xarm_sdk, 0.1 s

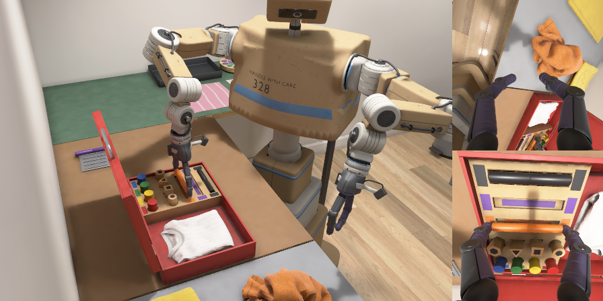R 434 -147 74, 0 -1 -100, 56 83 -1, 120, tips 0 -69 146, 0 68 147. L 452 352 146, 43 -4 -90, 89 -10 44, 40, tips 0 28 146, 0 -28 147. Base. Camera 1283 555 905, -70 -45 -55, -54 84 1
right.set_servo_cartesian([434.4, -146.7, 73.6, -179.7, 0.2, 146.1])
right.set_gripper_position(810)
right.move_thumb(0.0, -69.2, 146.3)
right.move_index(0.0, 67.6, 147.2)
left.set_servo_cartesian([451.6, 352.0, 146.2, 154.2, -0.6, 84.0])
left.set_gripper_position(267)
left.move_thumb(0.0, 28.4, 146.0)
left.move_index(0.0, -27.8, 146.6)
base.move(0.0, 0.0, 0.0)

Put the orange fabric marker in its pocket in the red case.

right.set_servo_cartesian([435.7, -146.8, 66.4, -179.8, 0.2, 146.1])
right.set_gripper_position(710)
right.move_thumb(0.0, -64.5, 147.5)
right.move_index(0.0, 60.6, 148.9)
left.set_servo_cartesian([451.7, 352.0, 146.1, 154.2, -0.6, 84.0])
left.set_gripper_position(268)
left.move_thumb(0.0, 28.6, 146.0)
left.move_index(0.0, -28.4, 146.5)
